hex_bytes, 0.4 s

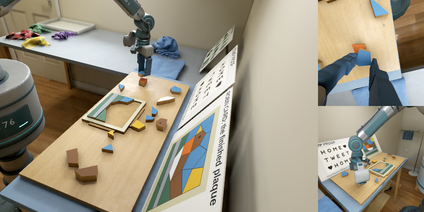R -47 478 980, 0 100 0, -62 0 78, 36. Camera 554, 5 58 81, 100 -9 0

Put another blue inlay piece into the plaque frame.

97C6827F07FC7F7374A06
